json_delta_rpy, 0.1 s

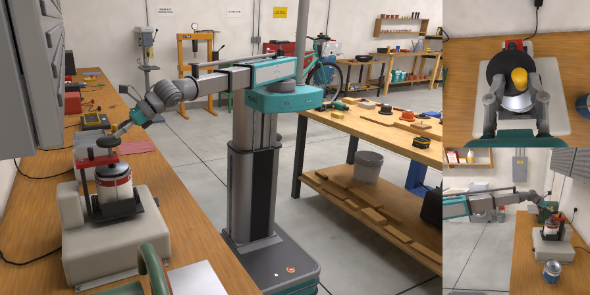R 402 -825 383, -1 -84 -54, -100 0 0, 28. Camera 1369 -914 699, -85 38 -37, 41 91 0

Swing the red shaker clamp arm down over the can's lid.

{"arm": {"position": {"x": 5.1, "y": 2.0, "z": -0.3}, "rotation": {"roll": -0.2, "pitch": 0.3, "yaw": -0.1}, "grip": 0.44}}
